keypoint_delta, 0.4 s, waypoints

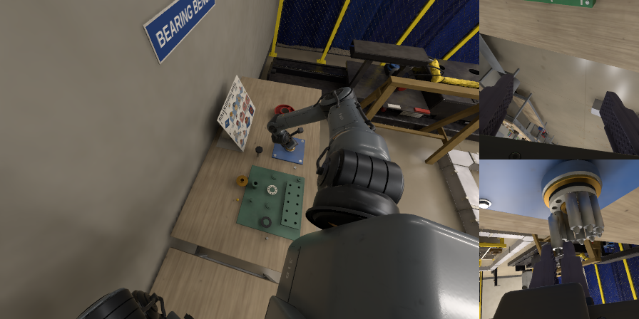R 338 798 572, 63 70 32, -45 0 89, 10. L -114 525 -222, 33 76 -56, 52 35 78, 94. Base. Head -66 60. Camera 1765, 0 87 50, 100 0 0

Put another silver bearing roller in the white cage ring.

R501503502495500509504500491 L500500500 B500500500 E500500
